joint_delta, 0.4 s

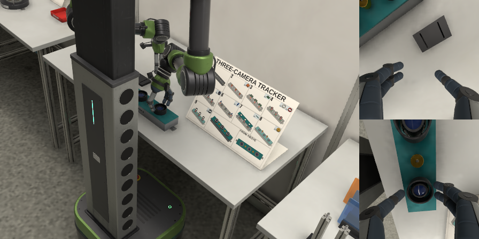R joints -57 -23 103 33 -101 58, 128 -39 77, 1 0 -100, 100 0 1, 58, tips 0 -37 145, 12 37 147, -12 38 146. L joints -30 -25 108 -40 -81 -91, 307 171 101, 0 0 -100, 59 81 0, 64, tips 0 41 145, 12 -40 147, -12 -40 146. Torso joints 816. Base. Camera -833 -1007 1123, 58 51 -63, 70 -71 8

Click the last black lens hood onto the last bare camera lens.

R496420693493412407513t500493501i500506500m500505500 L499500500500499501501i500500500m500500500 B500500500
